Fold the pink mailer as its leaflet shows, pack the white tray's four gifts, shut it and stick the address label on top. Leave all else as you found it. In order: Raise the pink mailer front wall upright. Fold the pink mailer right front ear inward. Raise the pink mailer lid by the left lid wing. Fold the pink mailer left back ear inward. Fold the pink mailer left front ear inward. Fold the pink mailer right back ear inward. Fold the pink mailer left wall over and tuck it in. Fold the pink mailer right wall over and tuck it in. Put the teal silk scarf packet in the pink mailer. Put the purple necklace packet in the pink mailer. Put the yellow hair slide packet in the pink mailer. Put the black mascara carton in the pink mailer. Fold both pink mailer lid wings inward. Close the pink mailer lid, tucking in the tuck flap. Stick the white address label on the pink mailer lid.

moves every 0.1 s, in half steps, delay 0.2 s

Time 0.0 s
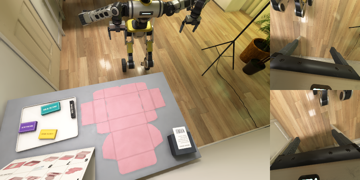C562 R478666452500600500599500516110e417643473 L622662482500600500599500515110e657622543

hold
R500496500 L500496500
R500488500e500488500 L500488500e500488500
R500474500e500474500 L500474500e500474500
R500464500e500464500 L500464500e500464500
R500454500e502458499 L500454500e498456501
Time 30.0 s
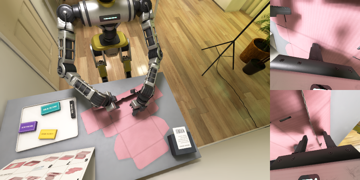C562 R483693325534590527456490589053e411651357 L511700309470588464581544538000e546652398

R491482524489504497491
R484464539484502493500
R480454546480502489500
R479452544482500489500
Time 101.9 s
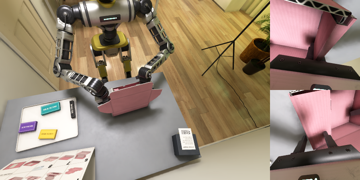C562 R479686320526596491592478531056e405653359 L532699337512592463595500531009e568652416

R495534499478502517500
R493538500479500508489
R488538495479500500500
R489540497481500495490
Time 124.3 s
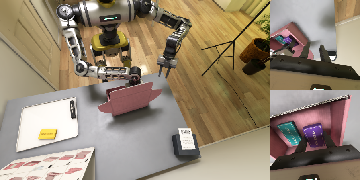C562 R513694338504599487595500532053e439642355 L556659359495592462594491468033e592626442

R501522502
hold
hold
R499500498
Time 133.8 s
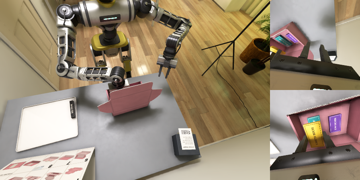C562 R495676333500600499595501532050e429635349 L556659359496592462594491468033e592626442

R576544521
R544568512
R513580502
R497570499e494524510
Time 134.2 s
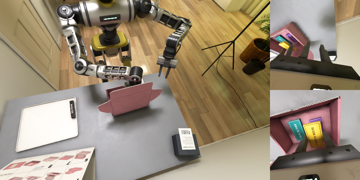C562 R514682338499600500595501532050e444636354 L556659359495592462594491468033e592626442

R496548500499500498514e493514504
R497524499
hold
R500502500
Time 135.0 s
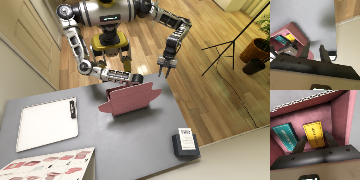C562 R514696338500600499595500532064e444640356 L556659359495592462594491468033e592626442

R497420502
R477410504492500498500
R453422502483500494505
R429454488486500496500
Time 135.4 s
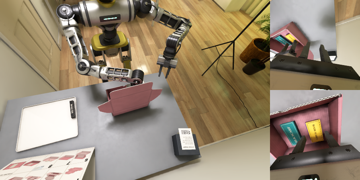C562 R512682338501600497595500532064e441636353 L556659359495592462594491468033e592626442

R410484476
R402500471e406502485
R401502469
R404500470
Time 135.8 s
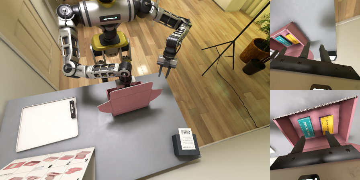C562 R493676334503599490595500532069e422636348 L556659359495592462594491468033e592626442

R405500472500500500504
R404500470
R401500469501500502503
R402498471
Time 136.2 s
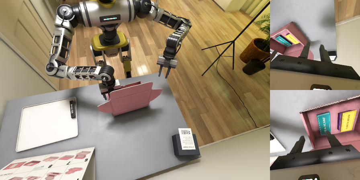C562 R472676327503599490595500532073e401636349 L556659359495592462594491468033e592626442

R402498474501500502496
R405502479
R407508482503500501490
R404514486506498503500e433476532
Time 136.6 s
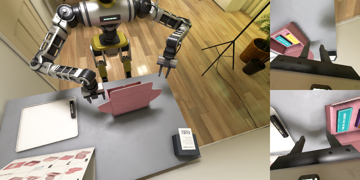C562 R450675321503600491595500532072e383633354 L556659359495592462594491468033e592626442

R403516484508498502490
R401520485508500502500
R401524485506500503500
R406534485506498503500
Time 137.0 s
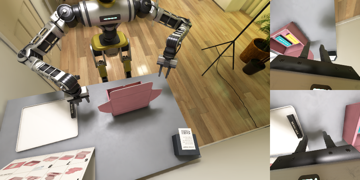C562 R429679318502600496594500533052e369628362 L556659359495592462594491468033e592626442

R419538487506498503500
R451526491
R485508497501500502503
hold
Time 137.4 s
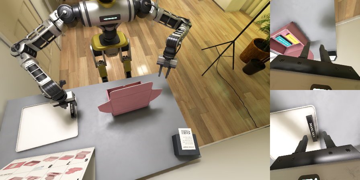C562 R412686315500600501594500534052e363626367 L556659359495592462594491468033e592626442

R500498500500500500495
R500500500
hold
hold
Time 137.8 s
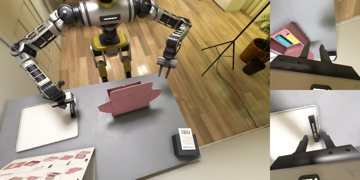C562 R412686315500600501594500534050e363626368 L556659359495592462594491468033e592626442

R498528501500502500500
R496554500499506498500
R496558500
R497546499
R500526500
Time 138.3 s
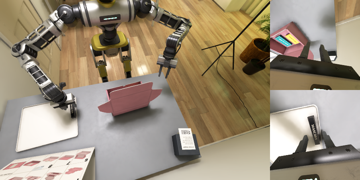C562 R411693315500600500595500532050e363629368 L556659359495592462594491468033e592626442

hold
R500500500
R500500500500500500476
hold
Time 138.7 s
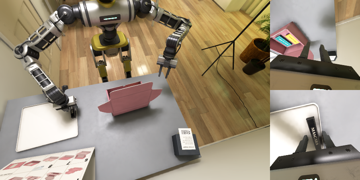C562 R411698315500600500595500532050e364630368 L556659359495592462594491468033e592626442

hold
hold
hold
hold
R500500500500500500474
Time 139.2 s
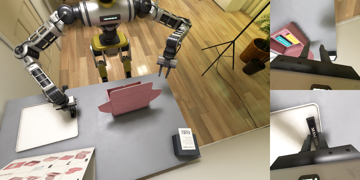C562 R411698315500600500595500532026e364630368 L556659359495592462594491468033e592626442

hold
hold
hold
R512462500
R526426501498500501500
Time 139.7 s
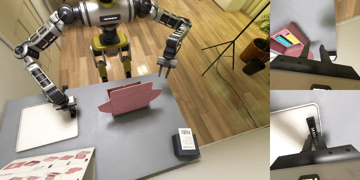C562 R411698315500600500595500532020e364630368 L556659359495592462594491468033e592626442

R550424506497500499500
R574442508497500499500
R591456510496500500500e543506462
R600466514495500499500
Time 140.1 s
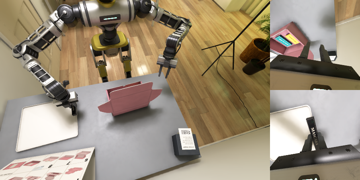C562 R422683316501600498595500532020e367629365 L556659359495592462594491468033e592626442

R601472516496500498500
R601474516496500498500
R601482516
R602490517500498500500
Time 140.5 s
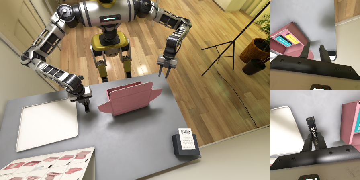C562 R444677320502600495595500532020e380632356 L556659359495592462594491468033e592626441

R603496519503498501500
R604496521505500501500
R604498523505500501500
R602504524505500501500e595498485
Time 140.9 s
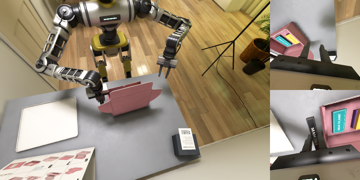C562 R467675324501600497595500532020e400635349 L556659359496592462594491468033e592626441

R595524524
R579544521502500499500
R546566515
R515578505
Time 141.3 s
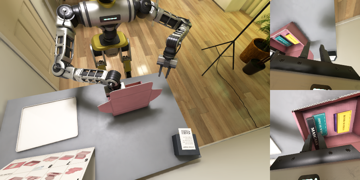C562 R488680329499600500595501532020e419636348 L556659359495592462594491468033e592626441

R501566497
R496546498500500500514
R497522499
hold
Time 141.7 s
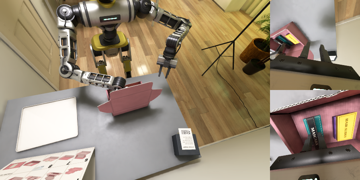C562 R489694330500600500595500532022e421642351 L556659359495592462594491468033e592626441

hold
R500500500
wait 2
R498458501 L478480482498510489505
R494418501496500498500 L457460465497522479510
R475408501487496494500 L449452460495528475500
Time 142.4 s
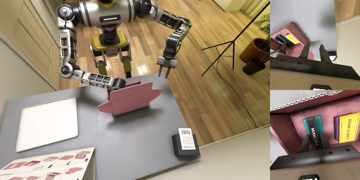C562 R489694330499600500595501532034e420641350 L555659359496592462594490467033e592627438

R454420501481490490505e433472488 L450450462495528475506
R449436495485480490500 L450448462494526473500
R453450486492470491504 L450448462494526473505
R456456484497464490500 L450452462495528475500
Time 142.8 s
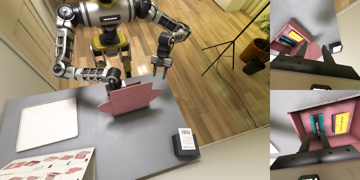C562 R483675330506599490593499538034e408635348 L544648350505591458581472449049e586625419

R456458484496464489506 L450452462494528478505e470454436
R455456482494464490500 L449450460493526476500e474432443
R455454482495464491503 L449450460493526476505e466436446
R456454484495464491500 L448450461495528475500e461446449
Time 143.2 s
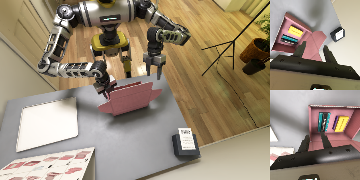C562 R472665326517598488579494561040e394630349 L533637341513587453562456436059e579615405

R459456485496464489500e473490509 L448450461495528475505e460438454
R465460483496464489500e457480513 L447450459493526476500e457440458
R475466480494466490500 L453458458494524478500
R488474475492466491500 L475500457496516486500
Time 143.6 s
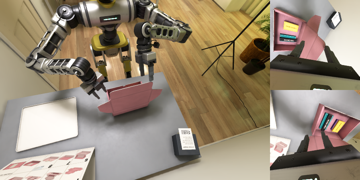C562 R463655322527596491558491581042e384626351 L522625332519582446538443427069e570602394

R501484474492464491505 L501544453
R506486474491464489500 L518564451500502500500
R504486475491466489497 L520562454497502499477
R501486474491466489500 L510546481489500497500
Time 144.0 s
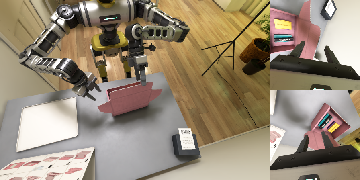C562 R461649317537593494534492594047e381624352 L518628322521579443526439425069e566604391

R503486473491464489500 L498528508480500493475
R504486475491464489500 L493518520474500492500
R506486474492466491500 L492522523475500493490
R506486474492466491500 L494528522477500492490
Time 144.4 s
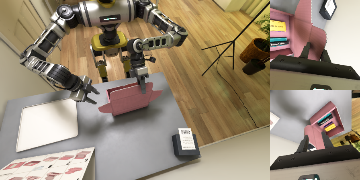C562 R462646311546589500507497600044e383624351 L519636320523572434522430432025e568609392

R504484475491464489500 L495524519476500491492
R501484474491464489500 L498518513474500492492
R502486476492468491500 L501510506472500491500
R504492486494482494500 L502508503469498490495
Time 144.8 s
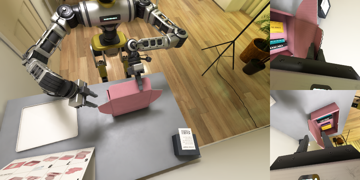C562 R463643306552585508479503598044e388623348 L518640324527557422517418446006e570614394

R501498495496494498500 L502506503469498490500e498514501
L498502504469500490500
R500500500 L499502503471500489500
L499502505472500491500
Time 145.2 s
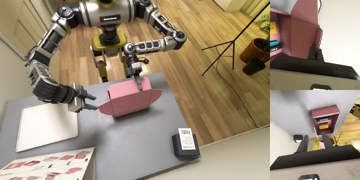C562 R463641303554583512468508594044e390623348 L518642325531536412511407466002e570618395

L498500504474500492533
L501484497489500497500
L504468495508500502540
L510460517523500508500
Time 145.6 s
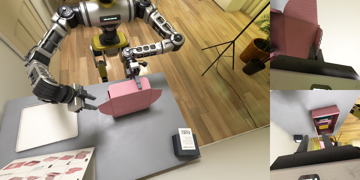C562 R463641303554583511468508594044e390622348 L517642326532517407505402484017e569620395

L514456545531500510506e528454516
L518452559535500512500
L521456557535500512500
L525478536532504516500
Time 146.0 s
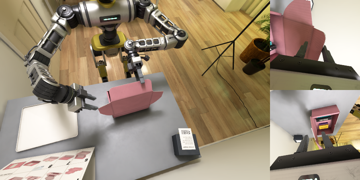C562 R463641303554583511468508594044e390622348 L520632332530536412511407466048e574611398

L529500514528508521500
L531512498526508524500
L533516493524510525500
L533520490524510525500
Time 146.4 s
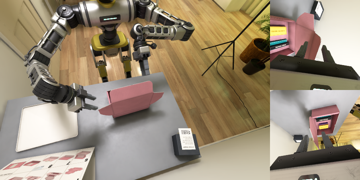C562 R463641303554583511468508594044e390622348 L525629338520559422521419445048e582609407

L534522492525510527503
L533520493525510527500
L533518493524510525495
L533518493524510525500
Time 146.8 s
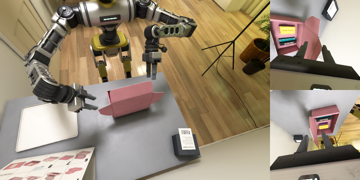C562 R463641303554583511468508594044e390622348 L533633336501575434531437429051e588610417

L533516493524510525496
L533516493524512525500
L533516493524510525500
L533516493524510525500
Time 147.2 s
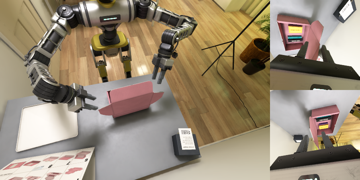C562 R463641303554584511468508594044e390622348 L540637335480584450536458416045e589612420

L531514494524510525500
L531512494524510525500
L528510493523510524503
L516508495513506515500
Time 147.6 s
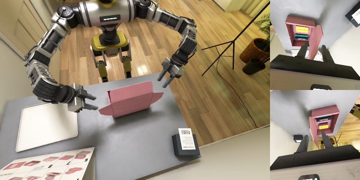C562 R463641303554584511468508594044e390622348 L547640333460586468535482408045e587614417

L503504498503502505496
L501500502
hold
L500500500
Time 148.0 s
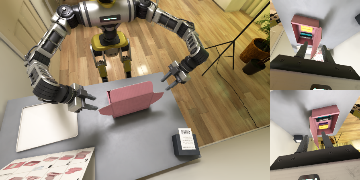C562 R463641303554584511468508594044e390622348 L550641333450583477532493405044e586615414

hold
hold
R505504485504502502500 L508502477504502500500
R513512474506504503503 L508508458504502500503
R525532483 L492528463503502501500
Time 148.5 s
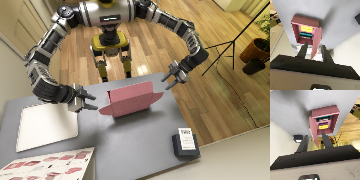C562 R463641303554584511468507595044e391622347 L551641332450584477532493405044e584614412

R532548500500500500492 L476548479502500499493
R535556508 L467554487e490518490
R531554510 L465550488e492516493
R517532506 L480532493
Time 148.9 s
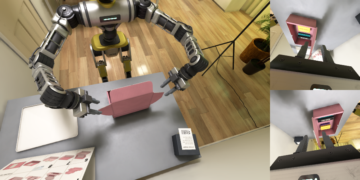C562 R469649300553584513469505595039e396625346 L548649325450584480531495405040e580617407

hold
hold
R500500500500500500474 L500500500500500500474
hold
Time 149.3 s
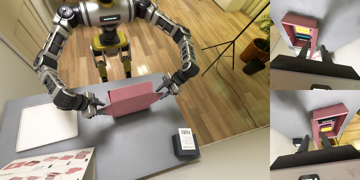C562 R472655301553584513469505595039e397627347 L544654324450584479531495405040e580618406

hold
hold
R500500500500500500487 L500500500500500500486
hold
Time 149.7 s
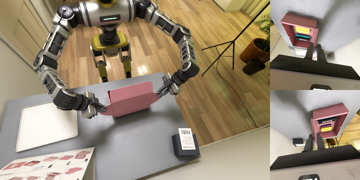C562 R472655301553584513469505595013e397627347 L544654324450584479531495405014e580618406

hold
hold
R501500506499516498500 L498502504498484501500
R503498512499532498500 L493502508497468502500
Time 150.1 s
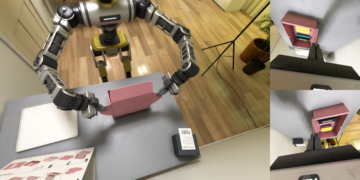C562 R472655301553584513470505595002e397627347 L544654324450584479531495405002e580618406

R503498517498536497500 L491502512497462502500
R503498517500536496500 L490502510498464504500
R503498517500536496500e465504515 L488502511498464504500
R505498516500538496500 L488502511498464504500
